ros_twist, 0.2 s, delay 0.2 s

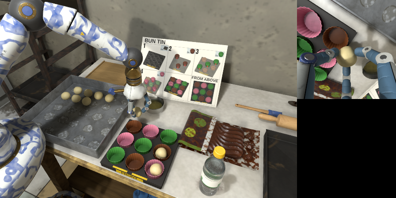R 474 -305 101, 0 0 -100, 100 7 0, 37, tips 0 -25 147, 23 14 146, -24 14 147. Base. Camera -77 -647 706, 68 35 -64, 44 -90 -3

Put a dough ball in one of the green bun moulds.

twist: {linear: {x: -0.032, y: -0.224, z: -0.001}, angular: {x: 0.00, y: -0.01, z: 0.04}}
gripper: {position: 0.033}
thumb: {thumb_x: 0.000, thumb_y: 0.000, thumb_z: 0.000}
index: {index_x: 0.000, index_y: 0.000, index_z: 0.000}
middle: {middle_x: 0.000, middle_y: 0.000, middle_z: 0.000}
cmd_vel: {linear: {x: 0.000, y: 0.000}, angular: {z: 0.00}}
